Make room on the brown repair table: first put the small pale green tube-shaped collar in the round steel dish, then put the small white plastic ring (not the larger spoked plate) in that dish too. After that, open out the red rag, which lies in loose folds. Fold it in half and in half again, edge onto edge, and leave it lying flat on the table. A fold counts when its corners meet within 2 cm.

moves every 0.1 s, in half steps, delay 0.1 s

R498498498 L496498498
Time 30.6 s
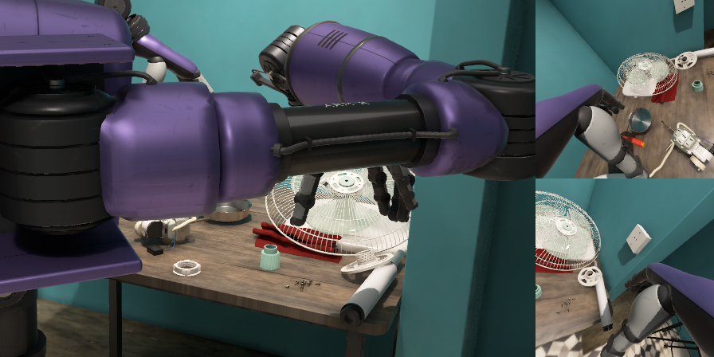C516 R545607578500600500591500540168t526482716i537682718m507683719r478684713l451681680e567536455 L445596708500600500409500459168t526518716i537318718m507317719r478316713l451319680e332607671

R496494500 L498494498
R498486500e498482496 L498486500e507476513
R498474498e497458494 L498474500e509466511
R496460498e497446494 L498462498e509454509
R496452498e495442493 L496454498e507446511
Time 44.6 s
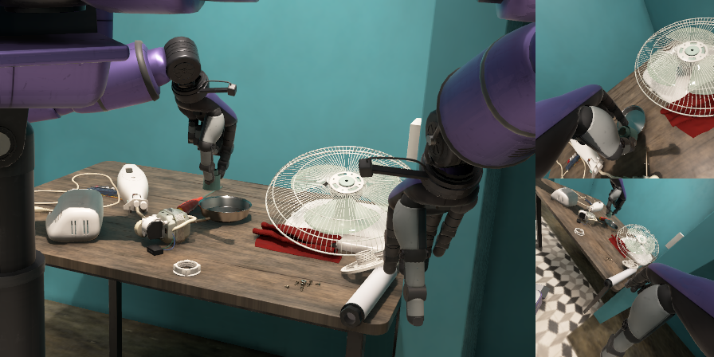C516 R567624530500600500502500600168t526481716i537682718m507683719r478684713l451681680e570491390 L474625703499600498463497407020t527450717i526386719m512421609r482425598l461427589e341581654

L478518598e510488517
L482526581e513498509
L487536555e514508499
L491538529e515514491
L493530509e517518490
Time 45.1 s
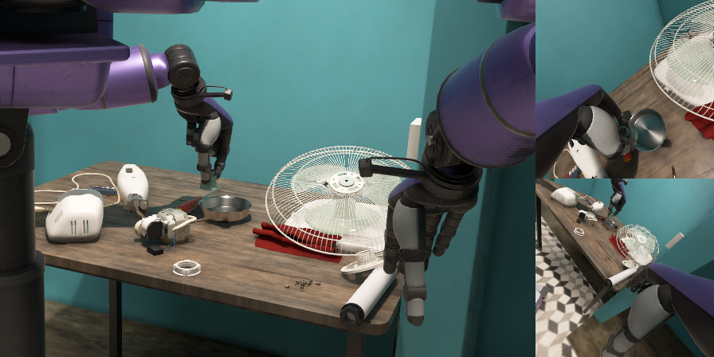C516 R567624530500600500502500600168t526481716i537682718m507683719r478684713l451681680e570491389 L470633724498600497463497407020t527449717i526386719m512421609r482425598l461427589e339576658

L494518499e519516492
L494508497
hold
L498500500502498498500
hold
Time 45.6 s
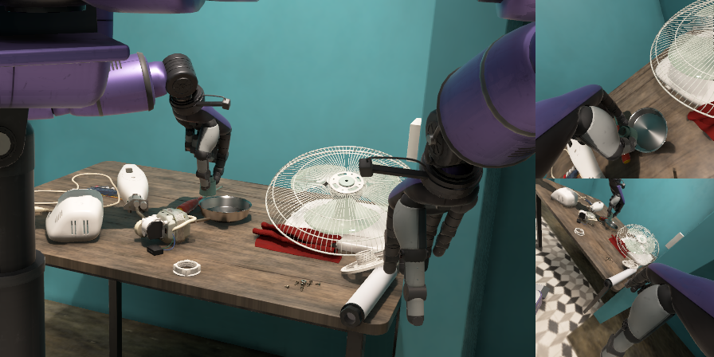C516 R567624530500600500502500600168t526481716i537682718m507683719r478684713l451681680e570491390 L470636725500600500463500407020t527449717i526386719m512421609r482425598l461427589e338578656

hold
hold
hold
hold
L496500498
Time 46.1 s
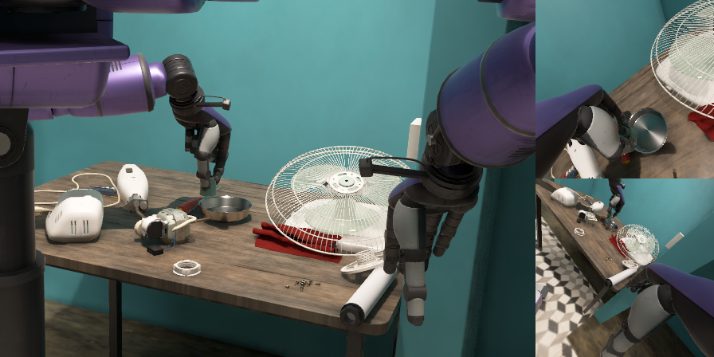C516 R567624530500600500502500600168t526481716i537682718m507683719r478684713l451681680e570491390 L470636725500600500464500407020t527449717i526386719m512421609r482425598l461427589e338578656

hold
hold
hold
L500506498
L504514498
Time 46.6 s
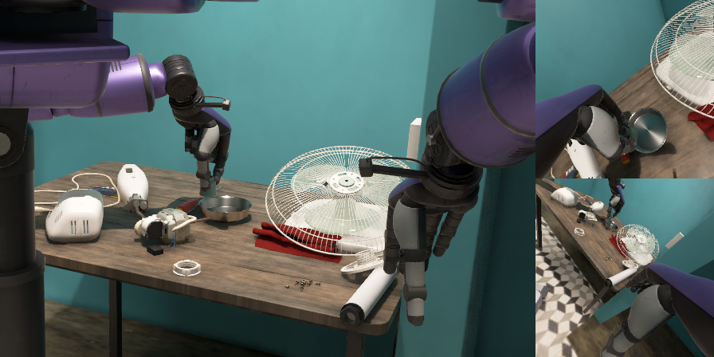C516 R567624530500600500502500600168t526481716i537682718m507683719r478684713l451681680e570491390 L470637725500600501464500407020t527449717i526386719m512421609r482425598l461427589e338578655

L510528499
L514534501500500500500
L512536501
L506530501t500487497r500499499
L502522498
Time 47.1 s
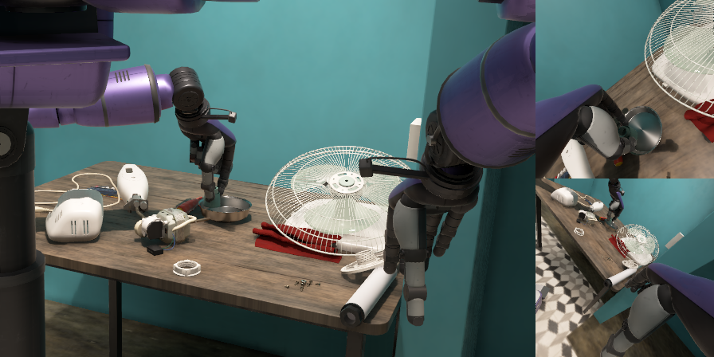C516 R567624530500600500502500600168t526481716i537682718m507683719r478684713l451681680e570491390 L473646725499600499464499407020t527449717i526386719m512421609r482425598l461427589e342581654

L498514498
L498510498
L498506500t500491498i501509498
Lt500497499i500503499
Lt500501500i500499500l500500501
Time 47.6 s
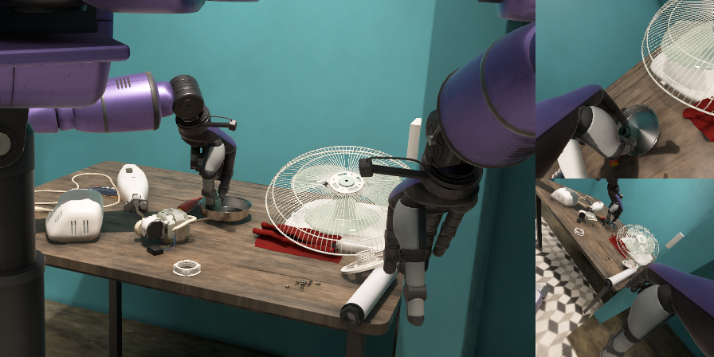C516 R567624530500600500502500600168t526481716i537682718m507683719r478684713l451681680e570491390 L474649725500600500464500407020t526450717i526386719m512421609r483425598l461427589e342583653

Lt500502500i500498500l500500501
Lt500503500i500497500l501500500
Lt500504500i500496500l501500500
Lt500506500i500494500m500502509r500503507l501503506
Lt500506500m499501510r500502506l501502505
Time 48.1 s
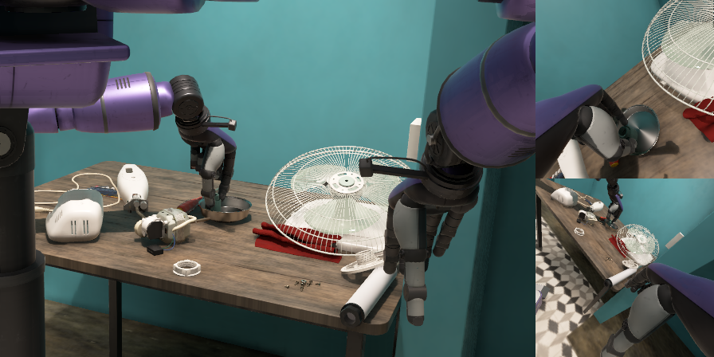C516 R567624530500600500502500600168t526481716i537682718m507683719r478684713l451681680e570491390 L474649725500600500464500407027t526454717i526381719m512421609r483425598l461427589e342583652

Lm499501510r500503512l502503510
Lr500502508l501501506
Lt501501501m500500504r500500506l500500505
Lm500500504r500500504l500500503
Lm500500504r500500504l501500503
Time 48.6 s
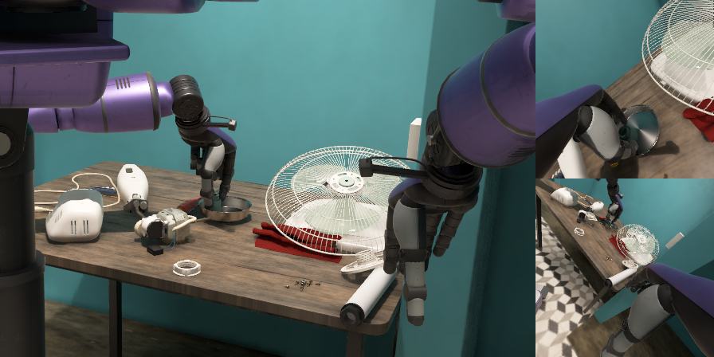C516 R567624530500600500502500600168t526481716i537682718m507683719r478684713l451681680e570491390 L474649725500600500464500407033t526459717i526377719m511423622r483428611l462430600e342583652

Lm500500504
Lm500500504r500501503l501501502
L496496500m500500504
L496486500m500500504l501501502
L498470498
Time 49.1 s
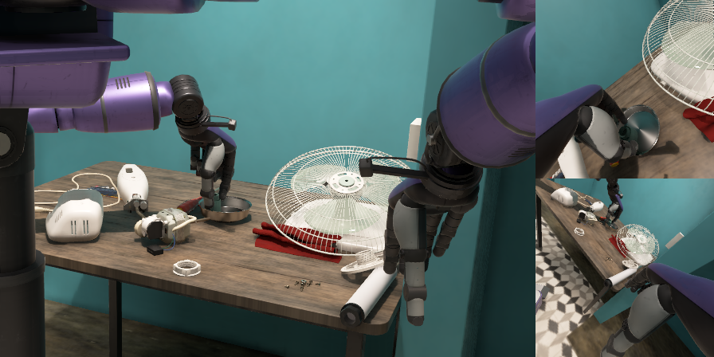C516 R567624530500600500502500600168t526481716i537682718m507683719r478684713l451681680e570491390 L474649725500600500464500407033t526459718i526377719m511424627r483430616l463431603e342583653

L498446496e526488523
L497430494t500504500i500496500e525482529
L496428476t500512500i500488500
L497438451t500513500i500487500
L497452425
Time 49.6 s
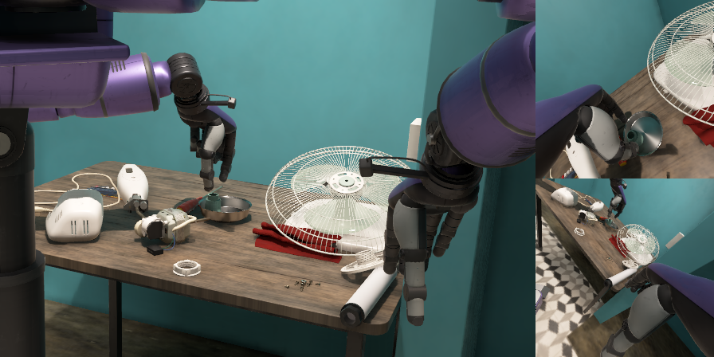C516 R567624530500600500502500600168t526481716i537682718m507683719r478684713l451681680e570491390 L474633721501600501464501407044t526467718i526369719m511424630r483430616l463432604e340579656

L497464405
L496472393
L496476393496502504500e532516497
L495486391496508504500
L490496393495514506500
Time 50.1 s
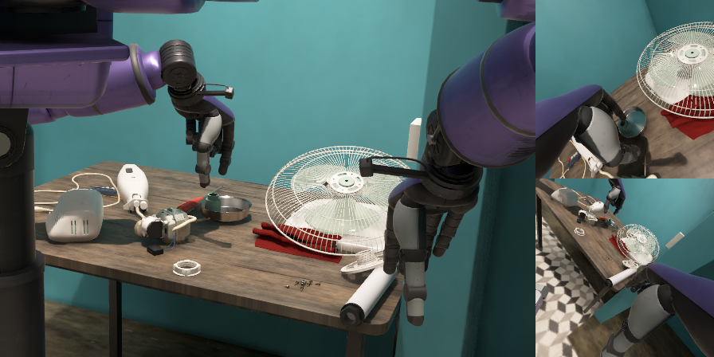C516 R567624530500600500502500600168t526481716i537682718m507683719r478684713l451681680e570491390 L474623695502600503464504407053t526473718i526363719m511424630r483430616l463432605e338582652

L484510392493518505500
L482518394494522503500
L480526392494526503500e485502488
L478526391494526503500e485500492
L478526391494526501500e487502489
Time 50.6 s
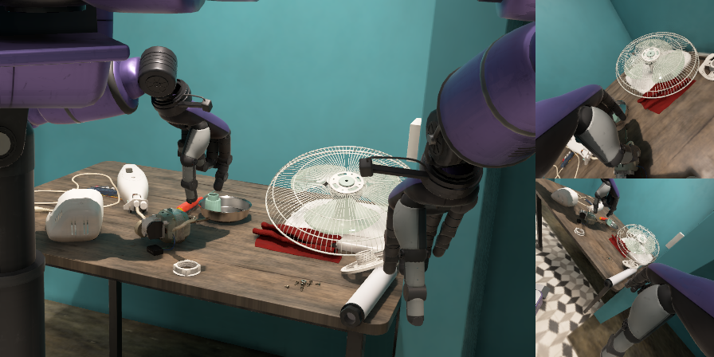C516 R567624530500600500502500600168t526481716i537682718m507683719r478684713l451681680e570491390 L470627666500600503447503415053t526473718i526363719m511424630r483430616l463432605e331583646

L478526391494526501500e489506487
L480524392496526502500e493506487
L480526394496524502500e495508489
L480530400494524501500
L483534410494522501500
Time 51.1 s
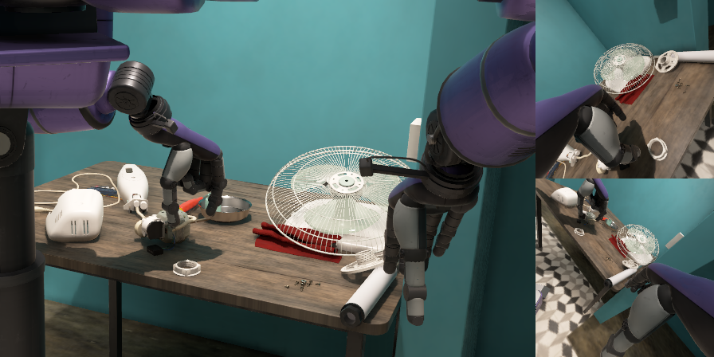C516 R567624530500600500502500600168t526481716i537682718m507683719r478684713l451681680e570491390 L465633638500600503429502430053t526473718i526363719m511424630r483430616l463432605e321582641

L486540434494514501500
L490546461494508499500
L494542483
L496530496496502500500
hold
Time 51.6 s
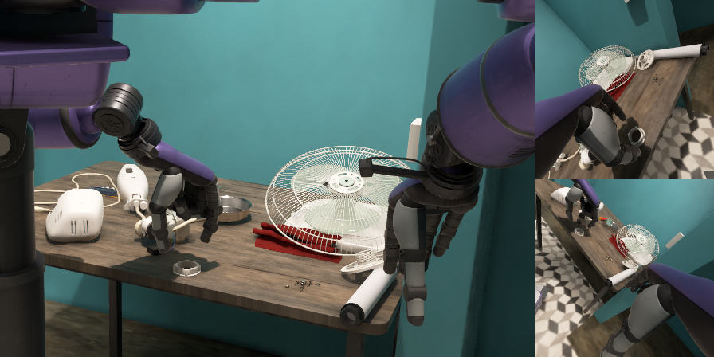C516 R567624530500600500502500600168t526481716i537682718m507683719r478684713l451681680e570491390 L463644625500600501422501437053t526473718i526363719m511424630r483430616l463432605e316583635

L496504500
hold
hold
hold
hold
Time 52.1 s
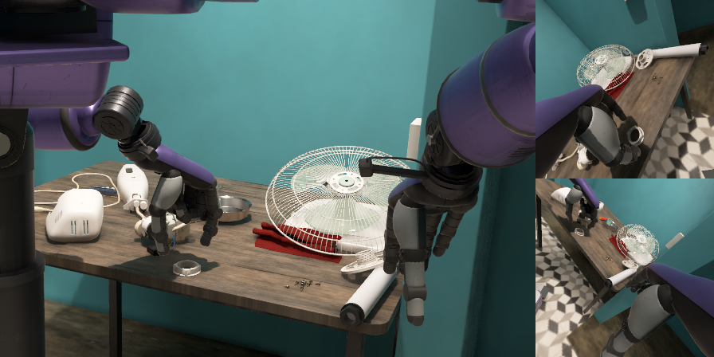C516 R567624530500600500502500600168t526481716i537682718m507683719r478684713l451681680e570491390 L463645625500600500422500437053t526473718i526363719m511424630r483430616l463432605e316583635

hold
hold
L496506498
L496516498
L494526495
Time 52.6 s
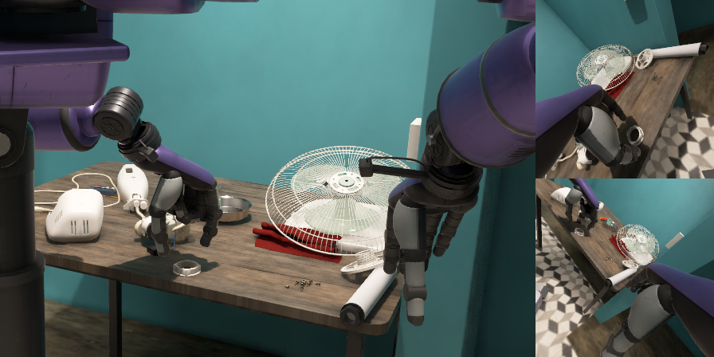C516 R567624530500600500502500600168t526481716i537682718m507683719r478684713l451681680e570491390 L463646625500600500422500437053t526473718i526363719m511424630r483430616l463432605e315583635

L494530495e516512498
L496526498
L498518500
L496508500
hold
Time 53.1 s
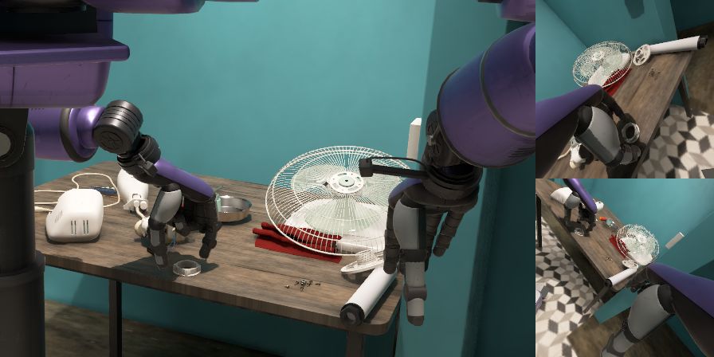C516 R567624530500600500502500600168t526481716i537682718m507683719r478684713l451681680e570491390 L463652625499600500422500437053t526473718i526363719m511424630r483430616l463432605e315583633

hold
hold
hold
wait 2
L498502500
L498504500
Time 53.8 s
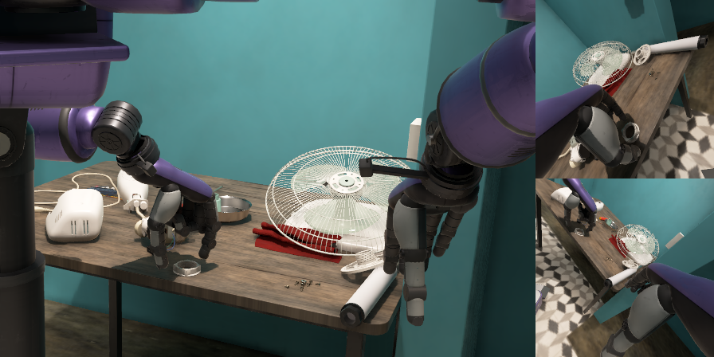C516 R567624530500600500502500600168t526481716i537682718m507683719r478684713l451681680e570491390 L463652625500600500422500437053t526473718i526363719m511424630r483430616l463432605e314583633

L498506498
L498506498
L498508500
L498508500
L496508500
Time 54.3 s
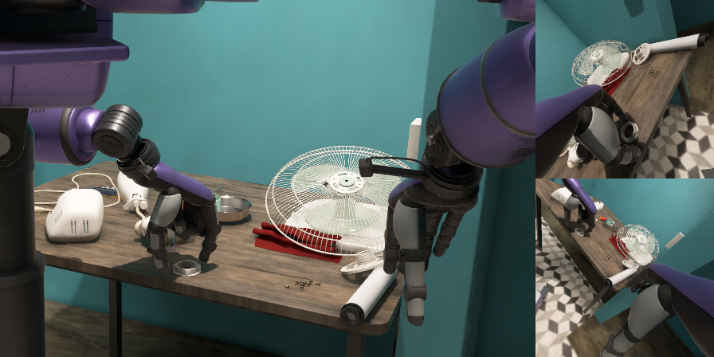C516 R567624530500600500502500600168t526481716i537682718m507683719r478684713l451681680e570491390 L463655625499600500422500437053t526473718i526363719m511424630r483430616l463432605e314584632

L496506500
L498504500
L498504500
hold
hold
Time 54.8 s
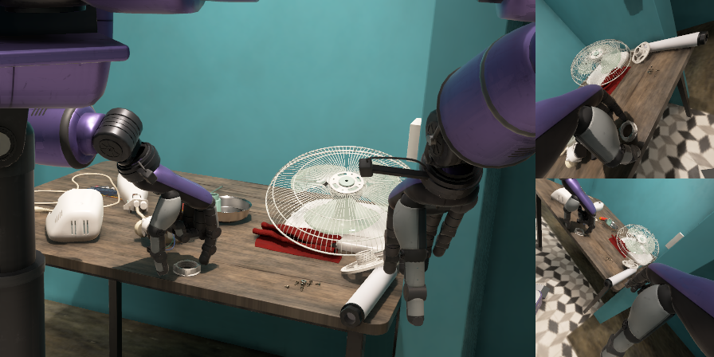C516 R567624530500600500502500600168t526481716i537682718m507683719r478684713l451681680e570491390 L463656625500600500422500437053t526473718i526363719m511424630r483430616l463432605e314584632

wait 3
L498502500
L498504500
L496506498
L496508500
L498510500
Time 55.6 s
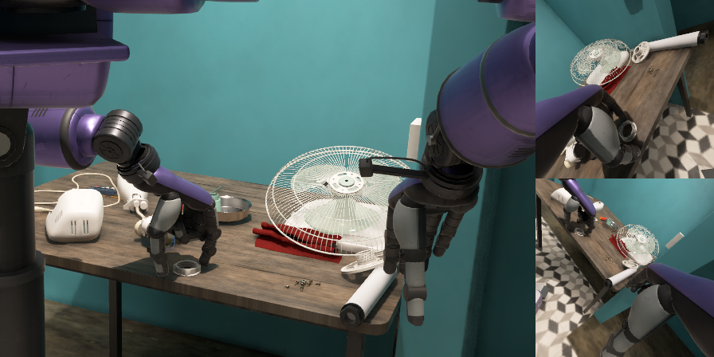C516 R567624530500600500502500600168t526481716i537682718m507683719r478684713l451681680e570491390 L463657625500600500422500437053t526473718i526363719m511424630r483430616l463432605e314584631

L498510500
R496498500 L496498498
hold
hold
hold
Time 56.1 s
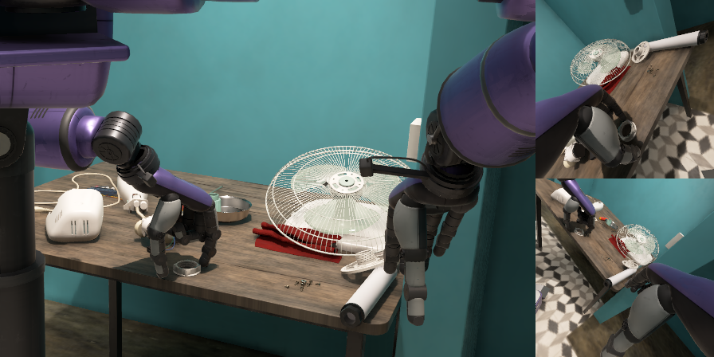C516 R567624530500600500502500600168t526481716i537682718m507683719r478684713l451681680e570491390 L463658625500600500422500437053t526473718i526363719m511424630r483430616l463432605e313584631

hold
hold
hold
hold
hold
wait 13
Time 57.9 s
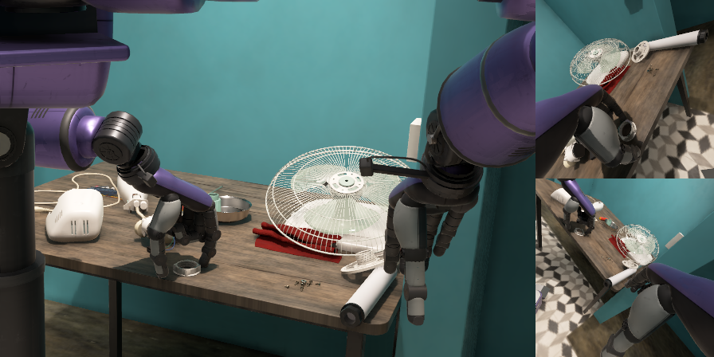C516 R567624530500600500502500600168t526481716i537682718m507683719r478684713l451681680e570491390 L463658625500600500422500437053t526473718i526363719m511424630r483430616l463432605e314584631

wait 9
L498498502t500490500i500502500
L499498506t500487500i500511500
L501498510i500512500
L503500512i500512500
L503498512t500497500i500505500
L499498508t500497500i500504500
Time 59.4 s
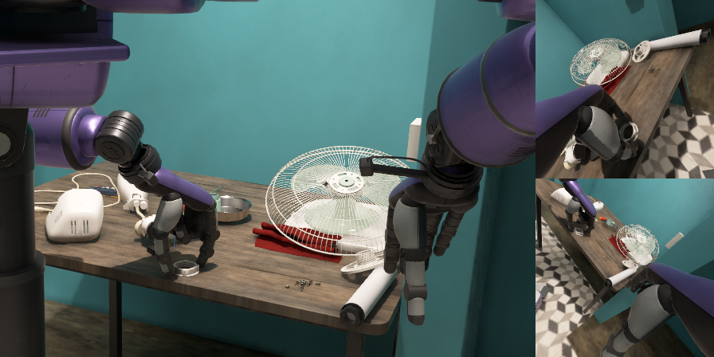C516 R567624530500600500502500600168t526481716i537682718m507683719r478684713l451681680e570491390 L463658627500600500422500437035t526460718i527375719m511424630r483430616l463432605e314584632

Lt500497499r500500499
Lt501491499i501509499m500500496r500500496l500499497
Lt501487497i501513497m500501494r500500495l501500495
Li501514497r500500495l501499495
Lt501487497m500500494r500500495l501499496
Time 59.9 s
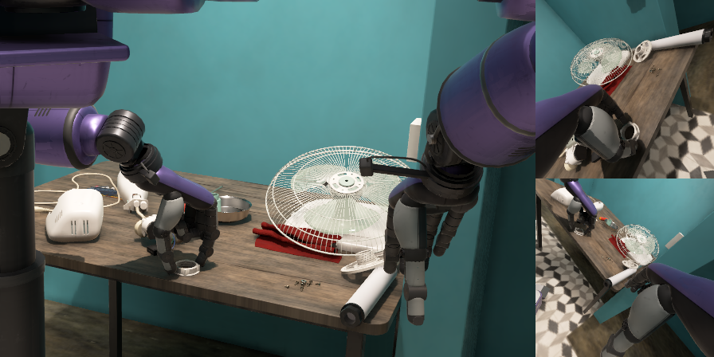C516 R567624530500600500502500600168t526481716i537682718m507683719r478684713l451681680e570491390 L464657628500600500422500437030t526457718i527379719m511424626r483430613l463431602e314583633

L498498500m500500494r500499495l501499496
L498486500m500500494r500499495l501499496
L498470500m500500495r499499495l500499496
L498448500m500500495r499499495l500499496
L498434502m500500495r499499495l500499496e535502530
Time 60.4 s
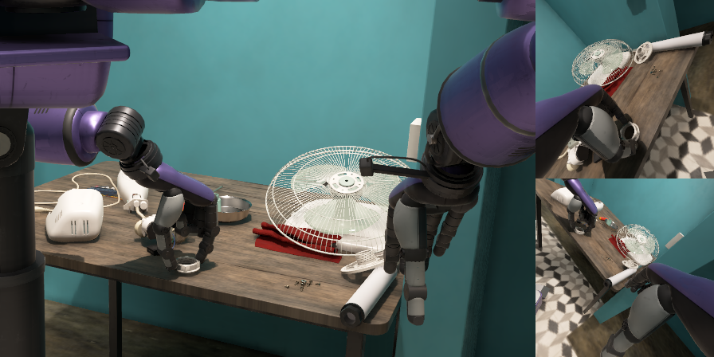C516 R567624530500600500502500600168t526481716i537682718m507683719r478684713l451681680e570491390 L464654628500600500422500437029t526457717i526379719m511424617r483429605l463429595e314583633

L501428514500498500500m500499496r500499496l500499496e543502532
L503436528500492502500m500498497r500498497l500499497e549508531
L509452555500486502500e556516528
L512468580500480502500m500498498r499498498l500499499e560520524
L517478596498476502500e564522522
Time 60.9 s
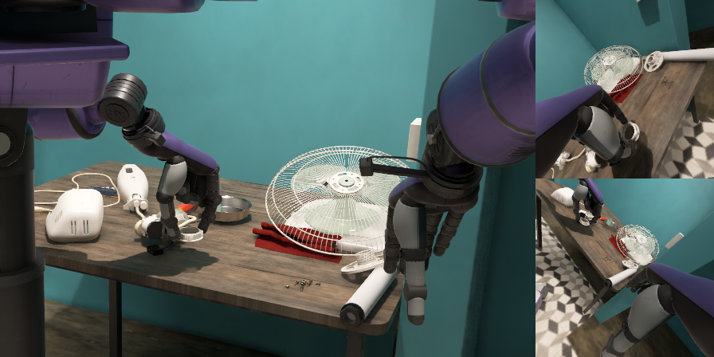C516 R567624530500600500502500600168t526481716i537682718m507683719r478684713l451681680e570491390 L465638634501600501426501433030t526457717i526379719m511423611r483427599l462428590e317581639

L518480602500474502500r499497498e569522519
L516480602502472500500e571524517
L516478602504472500500e571524517
L516480602506472501500e575522517
L518480602506474501500e576518520
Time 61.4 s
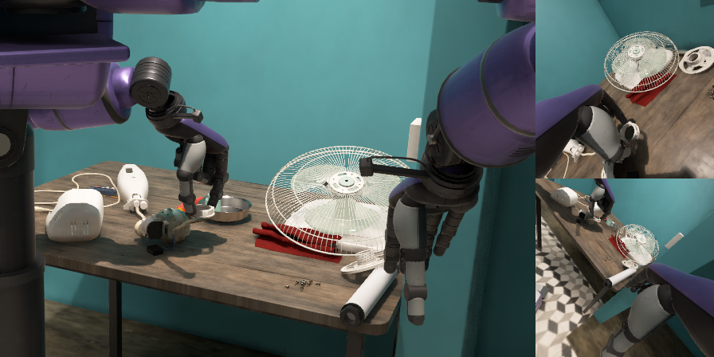C516 R567624530500600500502500600168t526481716i537682718m507683719r478684713l451681680e570491390 L470633661500600498445498417031t526457717i526379719m511421610r482425598l461427589e328584644

L520484600504476498500e574516521
L520486600504480498500e572510525
L522494601506486499500e568502527
L526502601506492499500e562496528
L529506599e558494528
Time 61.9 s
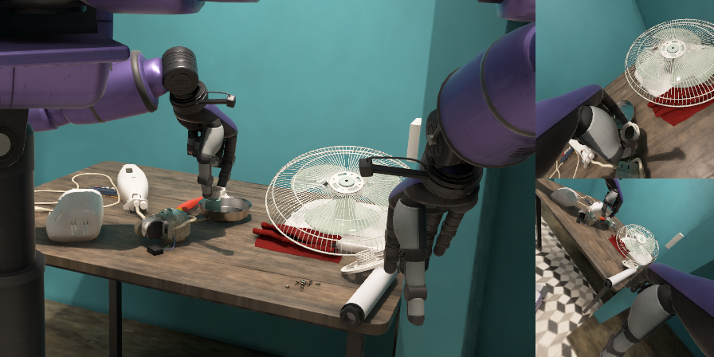C516 R567624530500600500502500600168t526481716i537682718m507683719r478684713l451681680e570491390 L476629689499600497462497407031t526457717i526379719m511421610r482425598l461427589e342585649

L530508599e554494525
L529510595e552494521
L525514589e549496517
L519522568
L512530543
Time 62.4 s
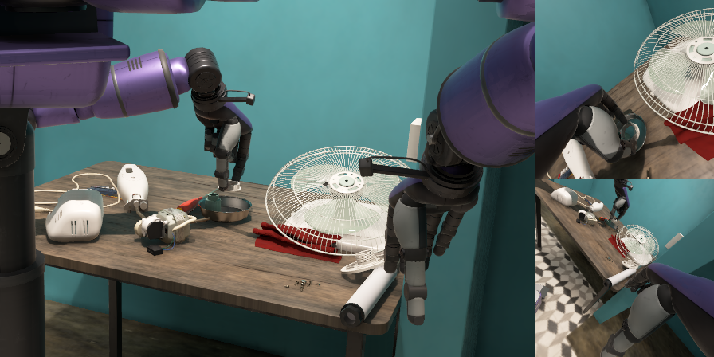C516 R567624530500600500502500600168t526481716i537682718m507683719r478684713l451681680e570491390 L484633715498600496463496407031t526457717i526379719m511421610r482425598l461427589e353581657

L502530518
L497522506
L496512500t500487498
hold
hold
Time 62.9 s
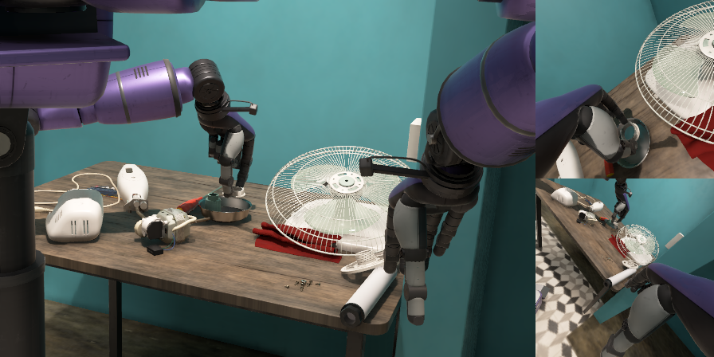C516 R567624530500600500502500600168t526481716i537682718m507683719r478684713l451681680e570491390 L486639721500600499463498407031t526457717i526379719m511421610r482425598l461427589e354583656

hold
L498506500
L498514500
L500524498
L500532498
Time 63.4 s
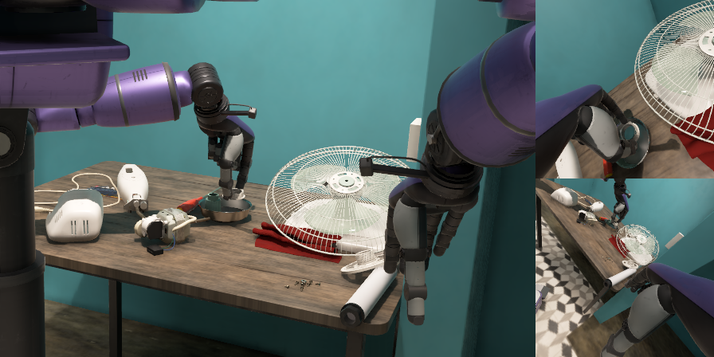C516 R567624530500600500502500600168t526481716i537682718m507683719r478684713l451681680e570491390 L486641721500600500463500407031t526457718i526379719m511421610r482425598l461427589e353583655

L498536498
L498534500
L498528500
L498522500
L498516498
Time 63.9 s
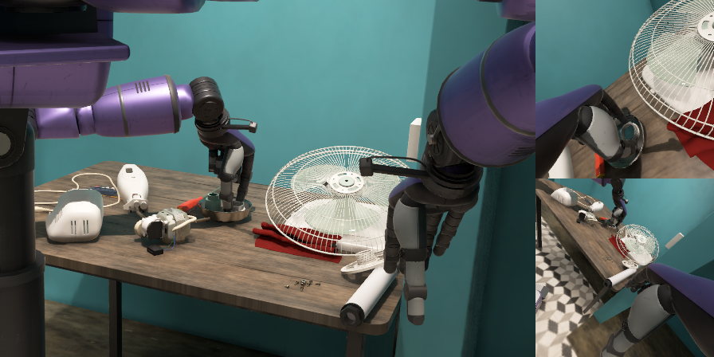C516 R567624530500600500502500600168t526481716i537682718m507683719r478684713l451681680e570491390 L487650721500600499463499407031t526457718i526379719m511421610r482425598l461427589e354586653

L498510498
L496508500
L496504500t500490498i501509498
Lt500497499i500503499
Lt500501500i500499500l500500501
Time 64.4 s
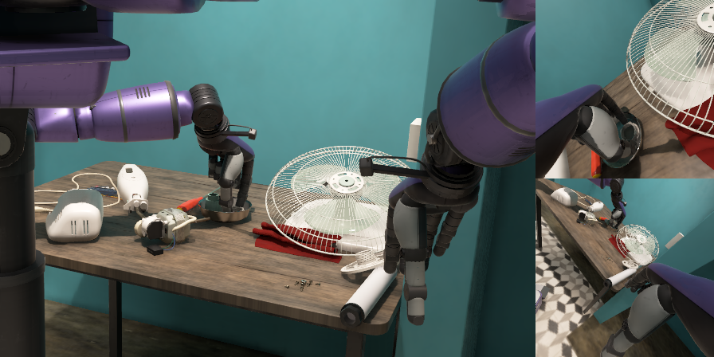C516 R567624530500600500502500600168t526481716i537682718m507683719r478684713l451681680e570491390 L487654721500600500463500407031t526457718i526379719m511421610r482425598l461427589e354587652

Lt500502500i500498500l500500501
Lt500504500i500497500l501500500
Lt500505500i500497500l501500500
Lt501508500i500495500m500502509r501504505l502503506
Lt501508500i500497500m500501510r500502505l501501506
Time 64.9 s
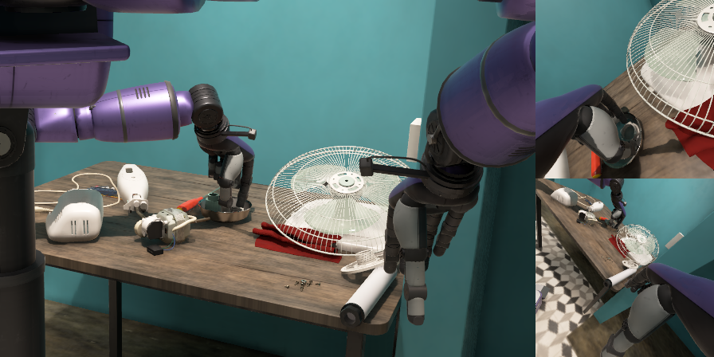C516 R567624530500600500502500600168t526481716i537682718m507683719r478684713l451681680e570491390 L487654721500600500463500407035t525459717i526375719m511421610r482424598l461427589e354587652

Lt502508500m500501510r500503511l501502506
Lt502506501m499500510l502504506
Lt502506501m499501509r500501505l502504506
L498500498i500498501m500502506r500500504l501501507
Lt501505501m500500504r500500504
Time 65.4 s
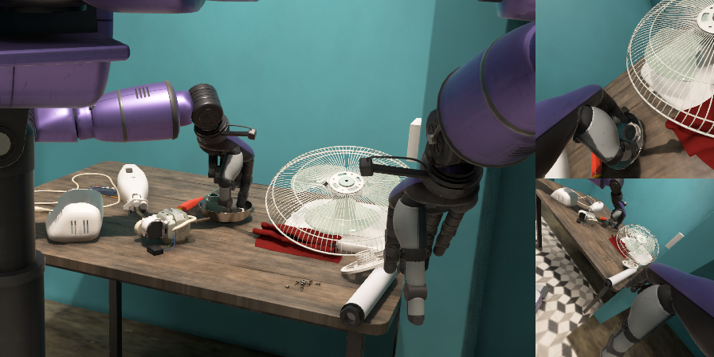C516 R567624530500600500502500600168t526481716i537682718m507683719r478684713l451681680e570491390 L487654721500600500463500407039t526464717i526373719m511424627r483428610l463433600e354587652

Li500498501l501500503
Lr500501503l501500501
Li500498500
Lt500498500i500502500r500501502
L498494500t500497500
L498484500t500496500i500503500e527496511
L498468500t500497500i500502500e527492517
